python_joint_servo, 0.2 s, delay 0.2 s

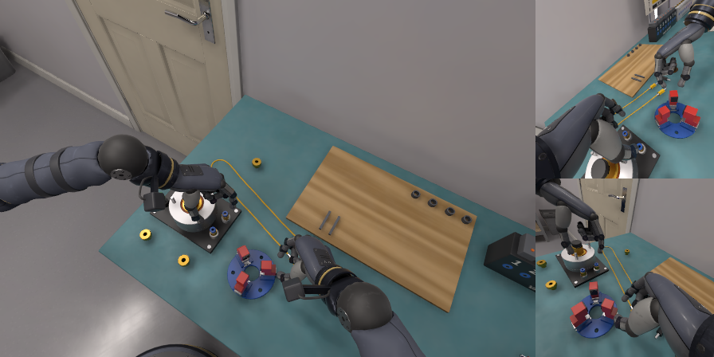R joints 79 85 -91 121 91 -36 30, 456 -265 86, -9 46 -88, 98 20 0, 15, tips 15 26 124, 15 68 125, 6 44 73, -10 40 65, -21 39 59. L joints 74 16 -72 90 74 -63 27, 523 -104 117, -21 -19 -96, -66 75 -1, 37, tips 15 -12 125, 15 -85 125, 6 -44 75, -10 -40 66, -21 -39 59. Torso joints 661. Camera 283 -260 703, 51 10 -86, 23 -97 2
right.servo_j([1.385, 1.489, -1.580, 2.115, 1.597, -0.634, 0.522])
right.gripper.move(0.015)
right.move_thumb(0.015, 0.026, 0.124)
right.move_index(0.015, 0.068, 0.125)
right.move_middle(0.006, 0.044, 0.073)
right.move_ring(-0.010, 0.040, 0.065)
right.move_little(-0.021, 0.039, 0.059)
left.servo_j([1.300, 0.284, -1.249, 1.576, 1.295, -1.101, 0.469])
left.gripper.move(0.037)
left.move_thumb(0.015, -0.012, 0.125)
left.move_index(0.015, -0.085, 0.125)
left.move_middle(0.006, -0.044, 0.075)
left.move_ring(-0.010, -0.040, 0.066)
left.move_little(-0.021, -0.039, 0.059)
torso.move(0.661)

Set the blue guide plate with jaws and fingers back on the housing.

right.servo_j([1.384, 1.489, -1.582, 2.117, 1.590, -0.631, 0.529])
right.gripper.move(0.018)
right.move_thumb(0.015, 0.023, 0.124)
right.move_index(0.015, 0.070, 0.125)
right.move_ring(-0.010, 0.040, 0.066)
right.move_little(-0.021, 0.039, 0.060)
left.servo_j([1.198, 0.197, -1.258, 1.508, 1.339, -0.989, 0.502])
left.gripper.move(0.018)
left.move_thumb(0.016, -0.027, 0.123)
left.move_index(0.016, -0.068, 0.124)
left.move_middle(0.006, -0.044, 0.073)
left.move_ring(-0.010, -0.040, 0.065)
